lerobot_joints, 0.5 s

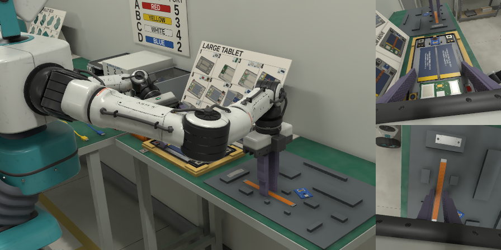R joints 57 72 -61 91 81 -87 -66, 440 -467 13, 0 0 -100, 99 -15 0, 21. L joints 57 16 -63 64 -74 65 -72, 517 -79 27, -13 -82 -56, -99 15 0, 120. Torso joints 283. Base. Camera -445 -1085 654, 65 65 -39, 69 -72 -7
{"right_j1.pos": 56.7, "right_j2.pos": 72.5, "right_j3.pos": -61.0, "right_j4.pos": 90.7, "right_j5.pos": 80.6, "right_j6.pos": -87.1, "right_j7.pos": -65.6, "right_grip.pos": 17, "left_j1.pos": 57.0, "left_j2.pos": 16.3, "left_j3.pos": -62.5, "left_j4.pos": 63.7, "left_j5.pos": -73.7, "left_j6.pos": 64.6, "left_j7.pos": -71.6, "left_grip.pos": 94, "t1.pos": 282.9, "forward.pos": 0.0, "left.pos": 0.0, "turn_left.pos": 0.0}

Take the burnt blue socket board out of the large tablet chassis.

{"right_j1.pos": 65.2, "right_j2.pos": 66.6, "right_j3.pos": -62.2, "right_j4.pos": 95.8, "right_j5.pos": 80.8, "right_j6.pos": -95.9, "right_j7.pos": -55.1, "right_grip.pos": 13, "left_j1.pos": 57.0, "left_j2.pos": 16.1, "left_j3.pos": -63.0, "left_j4.pos": 63.3, "left_j5.pos": -74.4, "left_j6.pos": 64.7, "left_j7.pos": -71.5, "left_grip.pos": 94, "t1.pos": 281.7, "forward.pos": 0.0, "left.pos": 0.0, "turn_left.pos": 0.0}
